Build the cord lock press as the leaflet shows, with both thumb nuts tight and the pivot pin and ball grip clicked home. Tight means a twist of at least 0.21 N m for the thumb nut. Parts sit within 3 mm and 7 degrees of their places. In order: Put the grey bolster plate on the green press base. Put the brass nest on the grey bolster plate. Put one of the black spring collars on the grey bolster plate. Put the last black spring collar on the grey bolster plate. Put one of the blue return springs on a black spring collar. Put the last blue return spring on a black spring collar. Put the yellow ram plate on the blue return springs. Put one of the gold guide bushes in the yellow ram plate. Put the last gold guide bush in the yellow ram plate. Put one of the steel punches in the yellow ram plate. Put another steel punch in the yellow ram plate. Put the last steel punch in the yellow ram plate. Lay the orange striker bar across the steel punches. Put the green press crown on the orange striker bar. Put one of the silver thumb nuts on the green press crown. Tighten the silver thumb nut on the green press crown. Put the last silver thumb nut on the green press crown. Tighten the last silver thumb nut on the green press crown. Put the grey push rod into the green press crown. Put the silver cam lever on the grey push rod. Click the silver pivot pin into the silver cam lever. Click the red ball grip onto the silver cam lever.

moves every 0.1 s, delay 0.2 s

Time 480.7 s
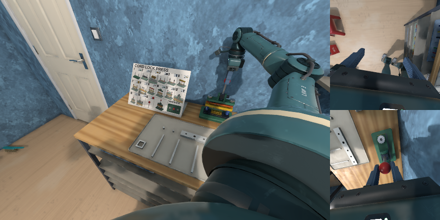C538 R587570403501600499537501593030e588532330 L388573241490599511563498577109e383535163 E458538

R500501500
hold
R500502500
hold
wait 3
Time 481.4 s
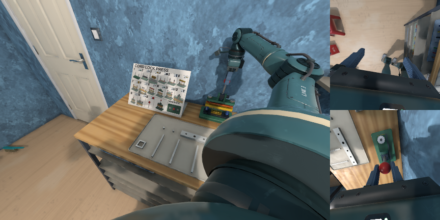C538 R587571404501600499537500593030e589532330 L388573241490599511563498577109e383535163 E458538

hold
hold
hold
R500501500500500500519
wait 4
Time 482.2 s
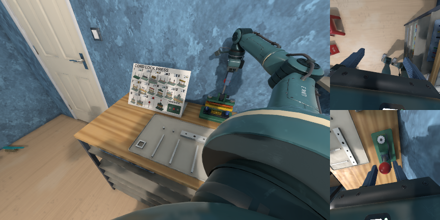C538 R587571403501600499537500593049e589532330 L388573241490599511563498577109e383535163 E458538

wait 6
R500499500
hold
hold
hold
R499496501
R497490501
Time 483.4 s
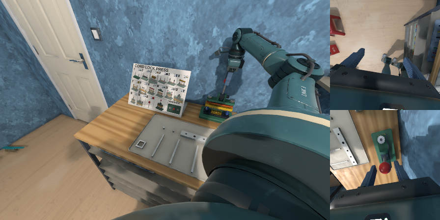C538 R587571403501600499537500593049e589532330 L388573241490599511563498577109e383535163 E458538

R494485502
R492483501500500500510
R491485497
R489489492
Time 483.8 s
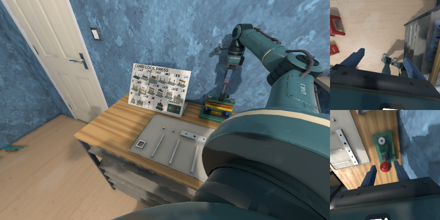C538 R585565404501600499537500593050e587529331 L388573241490599511563498577109e383535163 E458538

R486494483
R482499476500500500520
R481507469
R481515466
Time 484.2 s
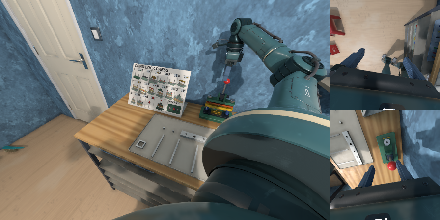C538 R579562398501600500537500593068e591533328 L388573241490599511563498577109e383535163 E458538

R483523467
R484528469e513528484
R484529470
R485528471
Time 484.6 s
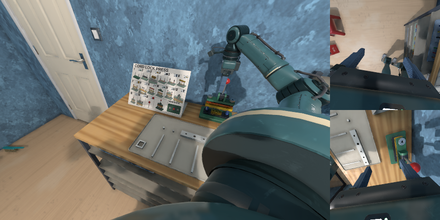C538 R572569386501600500537499593079e596544323 L388573241490599511563498577109e383535163 E458538

R487525474
R490522478e508511485
R492518482
R494514485
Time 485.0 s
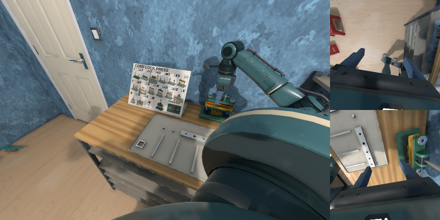C538 R566580374501600500537499593079e600554316 L388573241490599511563498577109e383535163 E458538

R496510490
R497506493
hold
hold
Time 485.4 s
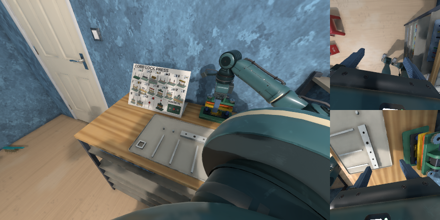C538 R564586369501600500537500593079e602557312 L388573241490599511563498577109e383536163 E458538

hold
hold
hold
hold
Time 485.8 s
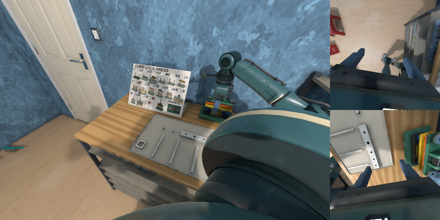C538 R564586368501600499537500593079e603558311 L388573241490599511563498577109e383536163 E458538

hold
hold
hold
hold
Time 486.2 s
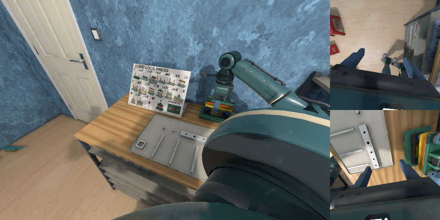C538 R564586368501600499537500593079e603558311 L388573241490599511563498577109e383536163 E458538

done
